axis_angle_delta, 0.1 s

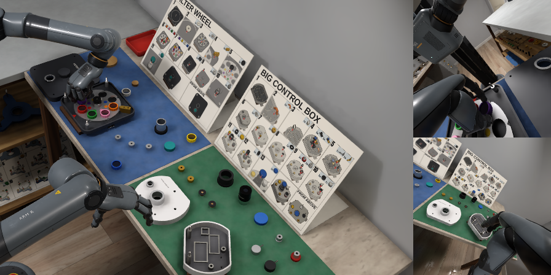R 465 -317 1073, 0 0 -100, 100 0 0, 96, tips 17 -13 122, 29 106 123, 6 107 125, -18 107 121. L 489 302 909, 0 0 -100, 92 40 0, 15, tips 17 -25 123, 25 -67 124, 6 -45 64, -13 -42 57. Base. Camera 291 -1117 2180, 30 64 -71, 93 -35 8

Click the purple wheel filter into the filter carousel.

right position: 0.0 0.0 0.0
left position: 0.1 -0.1 -0.1; gripper: 0.1; thumb: 0.1 -0.7 -0.2; index: 0.0 0.6 -0.2; middle: 0.0 0.0 0.0; ring: 0.0 0.1 0.0
base: 0.0 0.0 0.0
